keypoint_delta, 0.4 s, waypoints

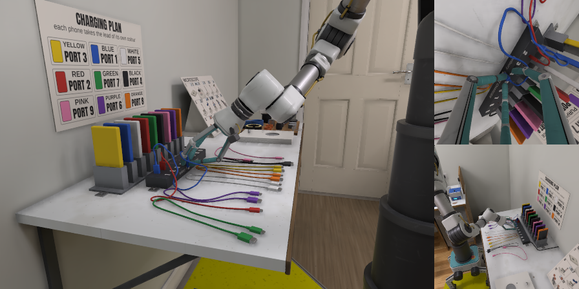R -83 249 780, -67 71 21, -67 -71 22, 21, tips 0 -5 199, 22 8 202, -21 7 202. Base. Camera 286, 0 25 97, 100 2 0

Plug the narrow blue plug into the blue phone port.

R489497504514510497505508499t500506498i503498501m496496500 B500500500
